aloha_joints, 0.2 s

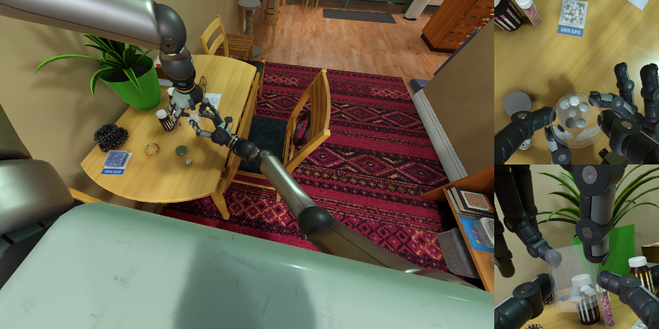R joints 28 -10 -42 61 -29 25 109, 557 308 141, 27 91 30, 96 -23 -15, 36, tips 0 -28 145, 23 78 146, 0 25 146, -23 78 145. L joints -47 141 40 114 -64 2 -80, 559 317 173, 28 20 -94, 58 -82 0, 35, tips 0 27 144, 23 -83 143, 0 -25 146, -23 -86 142. Torso joints 630. Camera 121 16 606, 50 11 -86, 21 -98 0
[-0.819, 2.457, 0.704, 1.984, -1.113, 0.035, -1.392, 0.28, 0.000, 0.027, 0.144, 0.023, -0.083, 0.143, 0.000, -0.025, 0.146, -0.023, -0.086, 0.142, 0.487, -0.168, -0.725, 1.063, -0.509, 0.440, 1.895, 0.28, 0.000, -0.028, 0.145, 0.023, 0.078, 0.146, 0.000, 0.025, 0.146, -0.023, 0.078, 0.145, 0.630]

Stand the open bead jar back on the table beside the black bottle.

[-0.818, 2.457, 0.705, 1.985, -1.114, 0.036, -1.390, 0.16, 0.000, 0.013, 0.140, 0.023, -0.081, 0.144, 0.000, -0.002, 0.138, -0.023, -0.085, 0.142, 0.487, -0.169, -0.726, 1.063, -0.509, 0.439, 1.894, 0.29, 0.000, -0.029, 0.144, 0.023, 0.077, 0.146, 0.000, 0.026, 0.146, -0.023, 0.078, 0.144, 0.630]
